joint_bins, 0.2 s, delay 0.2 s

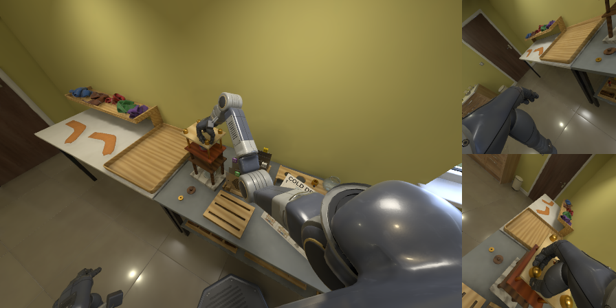R joints 4 55 3 64 23 -91 -39, 647 -172 386, 0 0 -100, 77 63 0, 20, tips 15 26 124, 24 62 126, 7 61 126, -9 40 66, -21 39 60. L joints 69 -40 -16 134 21 -62 -48, 297 295 255, 12 3 -99, -95 -28 -13, 96, tips 15 12 123, 21 -106 124, 4 -106 125, -13 -107 122, -28 -104 102. Torso joints 758. Base. Head -26 46. Camera 107 -36 860, 63 -30 -72, -44 -90 0

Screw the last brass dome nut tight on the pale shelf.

127 127 128 130 125 129 134 1 129 134 124 127 124 126 127 124 125 128 128 127 129 128 127 128 128 128 128 128 128 128 255 128 128 128 128 128 128 128 128 128 128 128 128 128 128 128 128 128 128 128 128 128
